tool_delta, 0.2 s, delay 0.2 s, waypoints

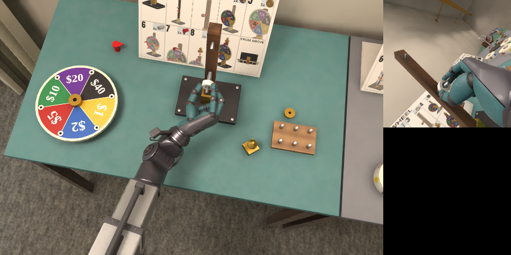R 40 901 414, 16 -13 98, 95 -26 -19, 24, tips 15 27 122, 24 66 123, 6 66 123, -8 29 64, -17 31 56. Base. Camera 1131, 0 95 32, 100 0 0

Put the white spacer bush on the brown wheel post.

R498501514499500500485t502518495i498489497m500492497r500500498l501500501
